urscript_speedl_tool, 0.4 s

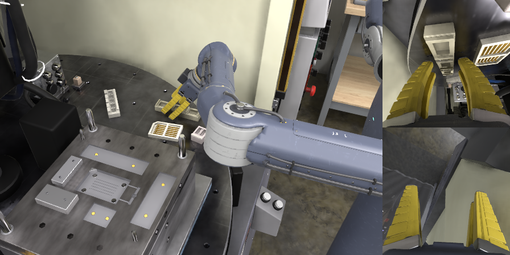R 158 407 1265, 0 100 0, -4 0 -100, 110. L -56 729 869, -53 82 21, -36 0 -93, 54. Camera 750, 0 69 73, 100 0 0

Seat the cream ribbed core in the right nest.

speedl(in_tool([0.000, 0.000, 0.000, 0.00, 0.00, 0.00]), a=5) # right
rq_move(0) # right
speedl(in_tool([0.000, 0.000, 0.000, -0.01, 0.00, 0.00]), a=5) # left
rq_move(196) # left
